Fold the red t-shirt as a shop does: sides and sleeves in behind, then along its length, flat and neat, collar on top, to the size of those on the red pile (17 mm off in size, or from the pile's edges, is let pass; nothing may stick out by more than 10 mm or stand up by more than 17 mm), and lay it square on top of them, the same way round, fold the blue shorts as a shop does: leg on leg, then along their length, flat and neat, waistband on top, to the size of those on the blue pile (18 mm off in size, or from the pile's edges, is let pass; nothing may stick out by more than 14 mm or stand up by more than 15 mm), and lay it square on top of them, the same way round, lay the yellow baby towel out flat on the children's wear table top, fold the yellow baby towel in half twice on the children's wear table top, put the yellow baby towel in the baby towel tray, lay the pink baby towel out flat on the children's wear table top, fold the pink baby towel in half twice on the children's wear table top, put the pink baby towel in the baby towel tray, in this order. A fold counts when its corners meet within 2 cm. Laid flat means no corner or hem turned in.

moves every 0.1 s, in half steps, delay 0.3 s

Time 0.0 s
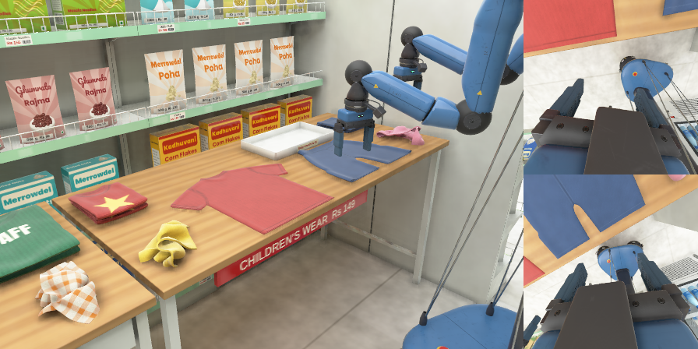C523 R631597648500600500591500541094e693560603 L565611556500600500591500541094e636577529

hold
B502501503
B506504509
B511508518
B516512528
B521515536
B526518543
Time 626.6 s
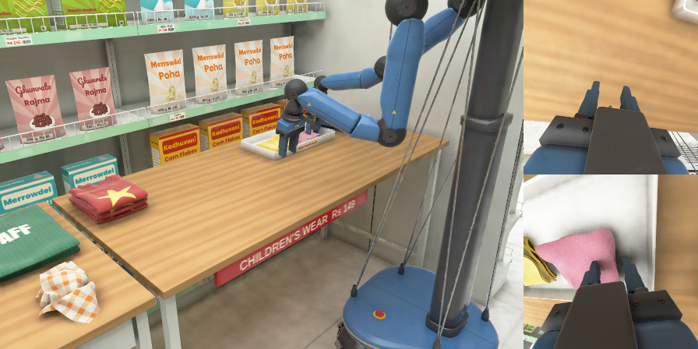C523 R556653733481597487573523565043e624573690 L519629603490598520572493569040e596600570

R496474494505500497500
R493476489505500497500
R491476484507498498500
R487478477507496498500
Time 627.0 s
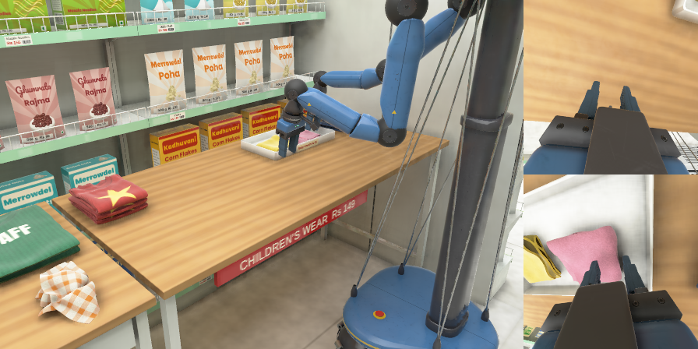C523 R555648733483598490573519566043e625576687 L519629603490598520572493569040e596600570

R484478471507496498500
R484480471507498498500
R482480471507498498500
R486484472507498498500
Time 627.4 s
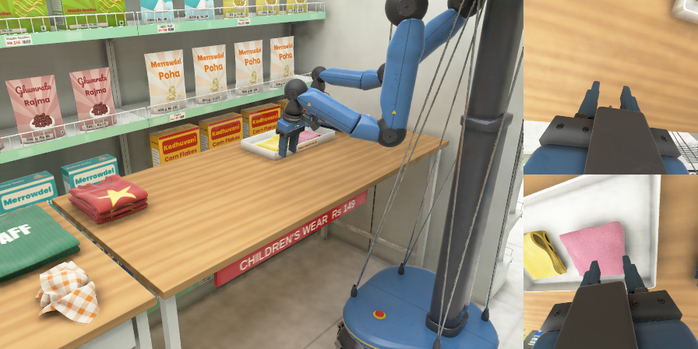C523 R553643729485599495572515568043e625578683 L519629603490598520572493569040e596600570

R489486475507500498500
R491488478509500499500
R492490480508500501500
R493492483
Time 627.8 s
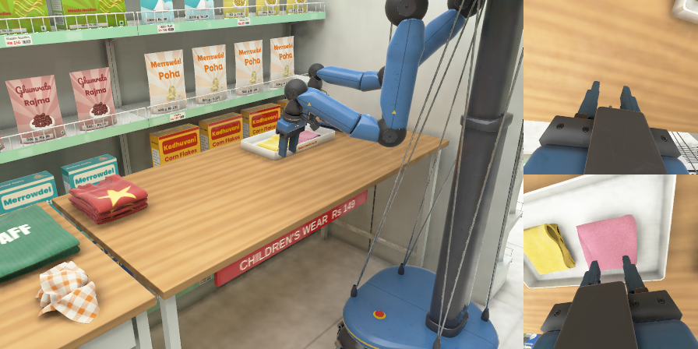C523 R549639722486599501572509569043e625580678 L519629603490598520572493569040e596600570

R494494485504500499500
hold
R499498497
hold
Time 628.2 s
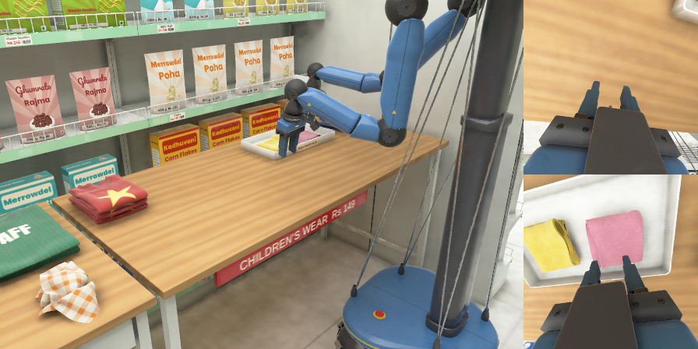C523 R547637718486599506572506570043e625582675 L519629603490598520572493569040e596600570

hold
R500504494497500501500
R498508489495500503497
R496508486493500502507
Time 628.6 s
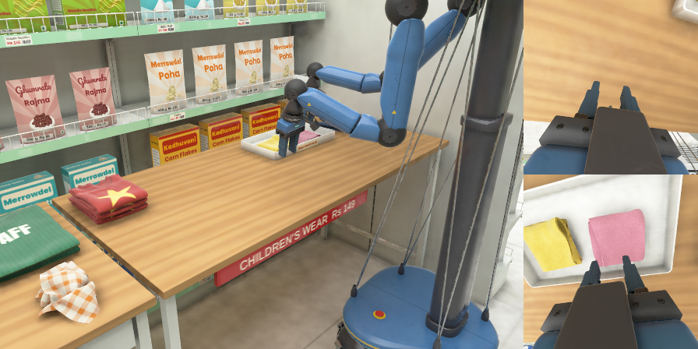C523 R547637717487599507572505570043e625582674 L519629603490598520572493569040e596600570

R495510484491500501500
R496512482491500501500
R496514482491500501494
R497516484489498501500
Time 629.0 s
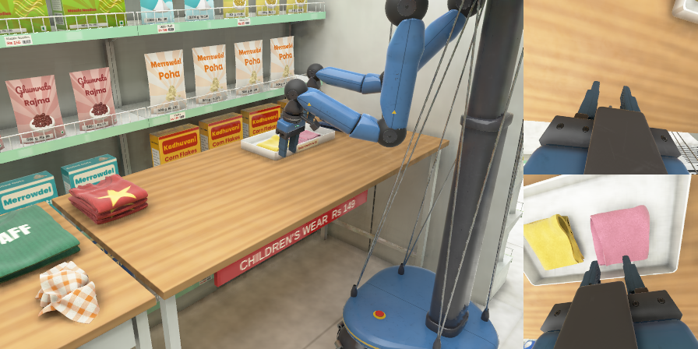C523 R547638715485599502571509569040e625582674 L519629603490598520572493569040e596600570

R498516487489498502500
R499518489489500502504
R501520492489500502490
R502520494491498503500
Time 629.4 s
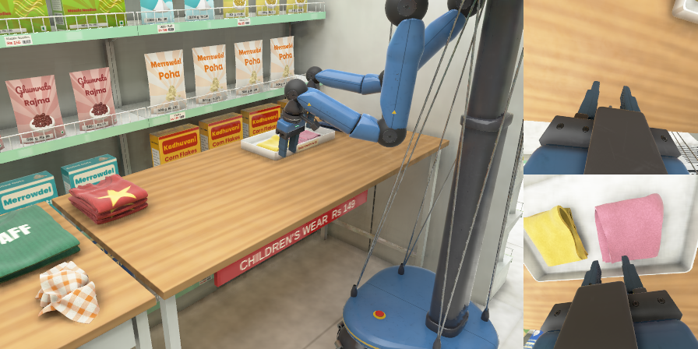C523 R546642711485599495571515569040e624581675 L519629603490598520572493569040e596600570

R503522497493498502500
R503522499495500503500
R504520499495500503500
R504520499495500503500
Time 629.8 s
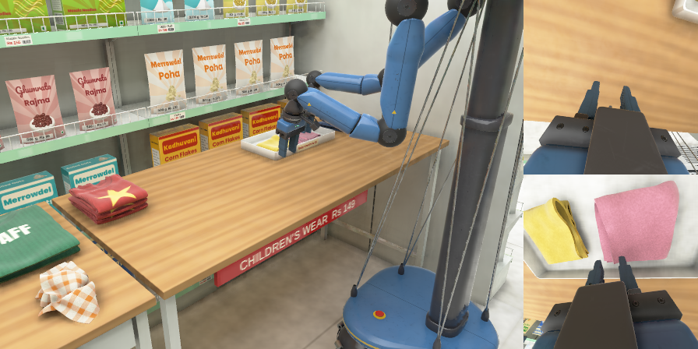C523 R546646709483598487570522568030e624580677 L519629603490598520572493569040e596600570

R502518501495500503500
R500516500495500503500
R500514500497500503494
R503508503497500503500
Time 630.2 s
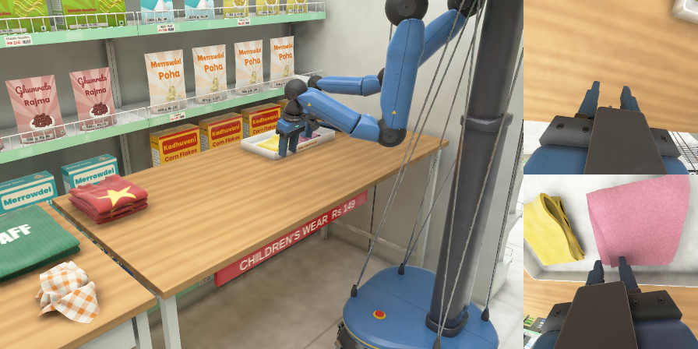C523 R546652709481597482569526567030e624580678 L519629603490598520572493569040e596600570

R505504504497500503489
R505504504497500503500
R505506504497500503487
R503504503497500503500
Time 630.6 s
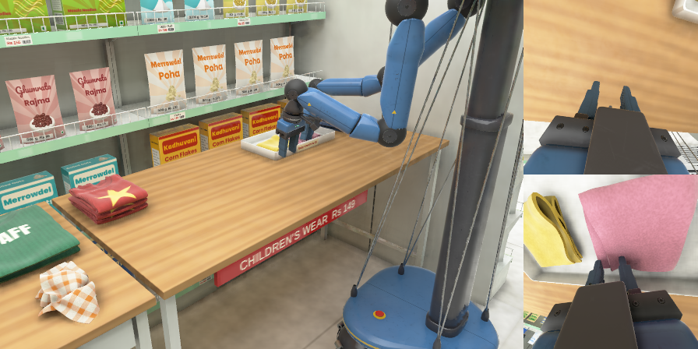C523 R547653710479596480569529566030e624580679 L519629602490598520572493569040e596600570

R503502503497500503496
R503502503497500503500
R503502503497500503497
R505502504
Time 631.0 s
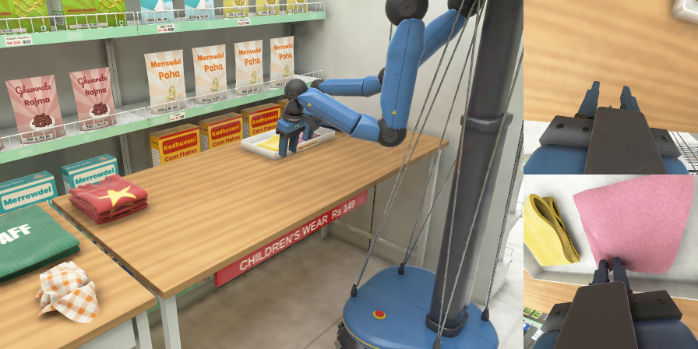C523 R548654711477595478568532566010e626580680 L519629603490598520572493569040e596600570

R503500503
R503500503
R503498503
hold
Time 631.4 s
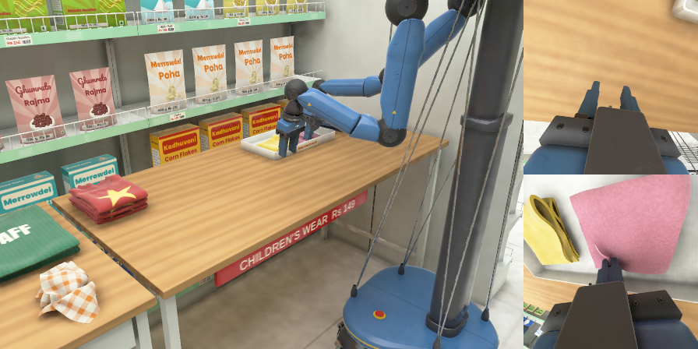C523 R548654711475594476567535565004e626580680 L519629603490598520572493569040e596600570

hold
R502502501500500500495
hold
hold
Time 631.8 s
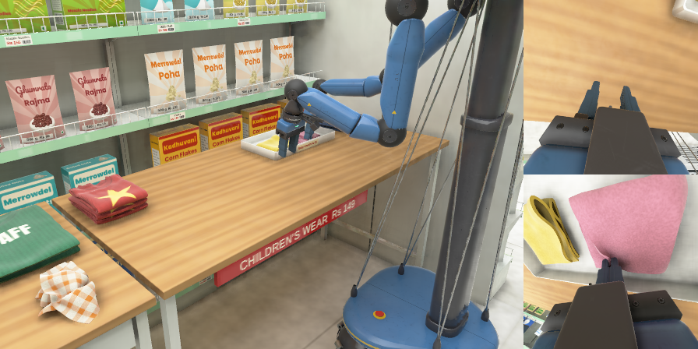C523 R549654712475594476567535565004e627580680 L519629602490598520572493569040e596600570

hold
hold
hold
hold
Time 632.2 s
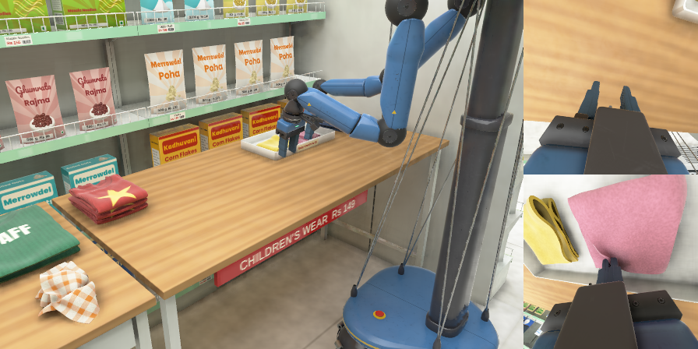C523 R549654712475594476567535565003e627581680 L519629603490598520572493569040e596600570

hold
R500496500503500497500
R499494497506500494500
R499492497507500492500
R498490499508500490500
R496490499510500489500
R495490496512500489500
